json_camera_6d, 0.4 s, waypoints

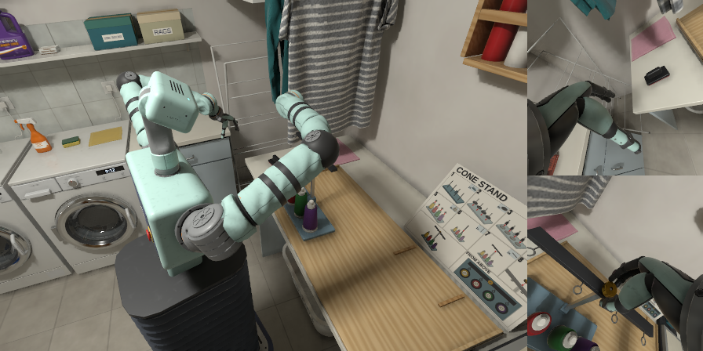R 183 -111 1032, 6 80 60, 96 -21 19, 31, tips 13 17 105, 21 61 105, 5 61 105. L -157 -198 1331, 6 80 60, -63 49 -60, 81, tips 13 10 103, 18 -89 104, 3 -90 105. Base. Camera 861, -6 -80 -60
{"right": {"position": [0.183, -0.111, 1.032], "rotation": [-0.276, -0.563, 0.779, 0.960, -0.210, 0.188], "gripper": 0.031, "thumb": [0.013, 0.017, 0.105], "index": [0.021, 0.061, 0.105], "middle": [0.005, 0.061, 0.105]}, "left": {"position": [-0.157, -0.198, 1.331], "rotation": [0.773, 0.344, -0.534, -0.632, 0.492, -0.598], "gripper": 0.081, "thumb": [0.013, 0.010, 0.103], "index": [0.018, -0.089, 0.104], "middle": [0.003, -0.090, 0.105]}, "base": [0.000, 0.000, 0.000]}

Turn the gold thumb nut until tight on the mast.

{"right": {"position": [0.184, -0.111, 1.032], "rotation": [-0.887, -0.240, 0.394, 0.458, -0.557, 0.693], "gripper": 0.034, "thumb": [0.013, 0.016, 0.105], "index": [0.021, 0.062, 0.105], "middle": [0.005, 0.063, 0.105]}, "left": {"position": [-0.157, -0.198, 1.331], "rotation": [0.773, 0.345, -0.533, -0.632, 0.492, -0.599], "gripper": 0.081, "thumb": [0.013, 0.010, 0.103], "index": [0.018, -0.089, 0.104], "middle": [0.003, -0.089, 0.105]}, "base": [0.000, 0.000, -0.001]}
